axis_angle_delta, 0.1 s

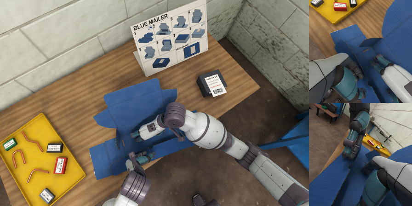R 637 -10 20, 8 0 -100, 28 96 2, 119, tips 22 -11 151, 30 130 153, 6 130 154. L 552 51 75, 8 -74 -66, -36 -65 68, 30, tips 21 -33 153, 30 -83 155, 6 -83 154. Base. Camera 483 57 978, 28 -18 -94, -56 -83 0

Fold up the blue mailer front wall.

right position: 0.0 0.0 -0.6; rotation: -0.49 0.71 0.50 0.4; gripper: 10.6; thumb: 0.0 0.3 0.1; index: 0.0 0.0 0.0; middle: 0.1 -0.3 0.2
left position: -0.6 1.2 0.4; rotation: -0.78 0.31 0.55 5.5; gripper: 2.2; thumb: 0.1 -0.7 -0.2; index: 0.0 0.6 -0.2; middle: 0.0 0.2 -0.1
base: 0.0 0.0 0.0
